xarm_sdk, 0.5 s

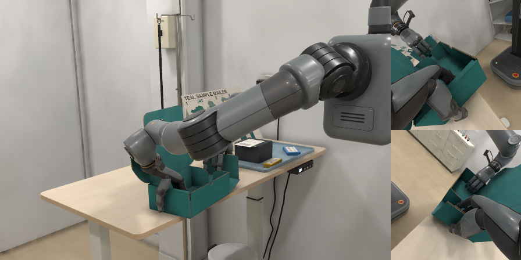R 570 -11 940, 2 -8 -100, -18 98 -8, 24, tips 22 39 123, 29 104 124, 6 54 123, -18 109 121. L 534 270 905, 0 6 -100, 2 100 6, 61, tips 17 -7 123, 27 -82 125, 6 -87 124, -16 -86 121. Base. Camera -393 1074 1392, 70 -69 -21, -71 -71 -3
right.set_servo_cartesian([570.4, -10.6, 940.0, -175.4, 0.1, -169.6])
right.set_gripper_position(210)
right.move_thumb(21.5, 39.0, 123.1)
right.move_index(28.9, 104.2, 124.0)
right.move_middle(5.6, 54.3, 122.8)
right.move_ring(-18.2, 109.2, 120.6)
left.set_servo_cartesian([534.2, 270.4, 904.6, 176.7, -0.2, 179.0])
left.set_gripper_position(541)
left.move_thumb(16.8, -7.3, 123.4)
left.move_index(26.8, -82.2, 124.9)
left.move_middle(5.6, -87.5, 124.5)
left.move_ring(-16.1, -86.1, 121.0)
base.move(0.0, 0.0, 0.0)

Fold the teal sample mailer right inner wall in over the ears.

right.set_servo_cartesian([569.8, 8.7, 961.0, -168.8, -0.5, -169.9])
right.set_gripper_position(69)
right.move_thumb(24.0, 54.7, 117.1)
right.move_index(29.8, 108.5, 122.1)
right.move_middle(5.6, 41.2, 114.8)
right.move_ring(-18.2, 111.2, 119.3)
left.set_servo_cartesian([532.3, 273.8, 885.4, 174.4, -1.6, 179.2])
left.set_gripper_position(604)
left.move_thumb(16.9, -7.2, 123.4)
left.move_index(26.9, -88.2, 124.9)
left.move_middle(5.6, -96.9, 127.4)
left.move_ring(-16.5, -86.2, 121.1)
